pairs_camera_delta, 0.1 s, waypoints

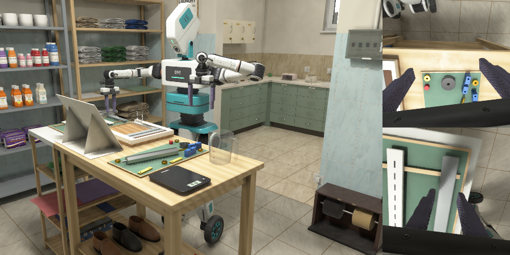R -582 -125 2359, -1 97 25, 70 -17 69, 43. L 55 -122 1797, -1 96 26, 82 16 -55, 128. Base. Camera 572, 1 -96 -26

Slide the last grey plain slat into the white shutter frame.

R: position x=+0 y=+0 z=+0 rotation rx=+0.2 ry=-0.2 rz=+0.2 | L: position x=-1 y=+0 z=+0
